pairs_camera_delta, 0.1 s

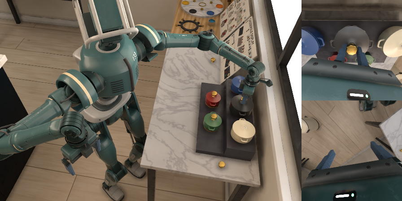R -230 207 930, -1 66 75, 63 -58 52, 110. L 486 -6 1380, -1 66 75, -39 69 -61, 32. Base. Camera 1216, 1 -66 -75

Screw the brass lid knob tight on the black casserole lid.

R: position x=+0 y=+0 z=+0 | L: position x=+0 y=+1 z=+1 rotation rx=+0.0 ry=-0.4 rz=-0.4 grip=+12 | base forward=+0 left=+0 turn_left=+0.0
